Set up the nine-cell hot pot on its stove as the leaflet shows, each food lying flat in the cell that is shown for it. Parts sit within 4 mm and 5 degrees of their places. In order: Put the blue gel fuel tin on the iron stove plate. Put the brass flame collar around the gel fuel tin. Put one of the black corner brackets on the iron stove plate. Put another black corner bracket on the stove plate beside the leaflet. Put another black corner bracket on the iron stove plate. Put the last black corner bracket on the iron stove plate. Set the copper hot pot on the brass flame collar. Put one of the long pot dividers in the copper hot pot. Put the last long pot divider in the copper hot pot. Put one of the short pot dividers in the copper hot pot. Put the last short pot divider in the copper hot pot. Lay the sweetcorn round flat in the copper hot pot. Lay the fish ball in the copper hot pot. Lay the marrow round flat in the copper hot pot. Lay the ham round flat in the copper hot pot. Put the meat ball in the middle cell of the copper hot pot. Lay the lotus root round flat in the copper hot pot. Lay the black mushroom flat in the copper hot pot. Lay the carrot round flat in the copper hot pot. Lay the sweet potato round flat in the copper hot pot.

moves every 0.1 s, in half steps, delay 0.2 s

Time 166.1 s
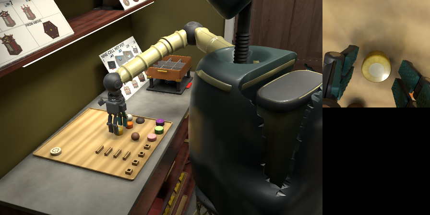C528 R443698566500600500547500588062e537607633

hold
R500500500500500500476
hold
hold
hold
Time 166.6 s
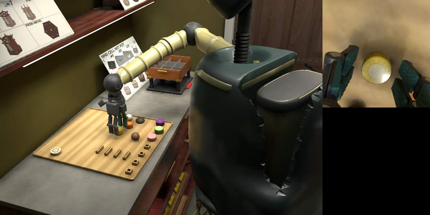C528 R443699566500600500547500588056e537607633

R500498500
R503480503
R506460513500500500496e521480508
R512448535e535476514
R521444557500498500500e554474521
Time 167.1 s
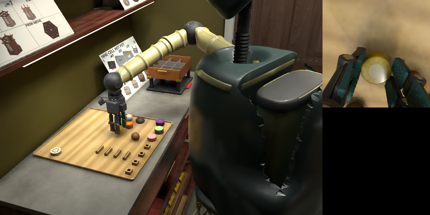C528 R443696567500600500547500588041e538606633

R528450577e567480526
R531458591500498500500e573484526
R533464598500496500500e576488525
R533470598e573492522
R533474598501498498500e570492519
